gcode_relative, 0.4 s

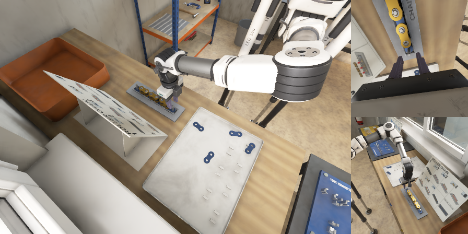R 585 -282 876, -1 9 -100, -100 4 1, 35. Base. Camera 928 -24 1473, -42 -30 -86, -58 81 0

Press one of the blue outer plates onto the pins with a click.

G91 G1 X0.1 Y94.6 Z-0.9 A-3.3 B-0.4 C-4.6 S35.5
